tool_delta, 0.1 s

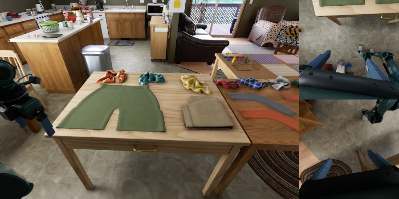R 539 362 25, 0 100 0, -95 0 31, 110. L -375 362 319, 0 100 0, 95 0 -31, 110. Base. Head 18 38. Camera 1436, 0 61 79, 100 0 0

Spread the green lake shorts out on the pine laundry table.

R498501500500500500500 L501499501500500500500 B524510518
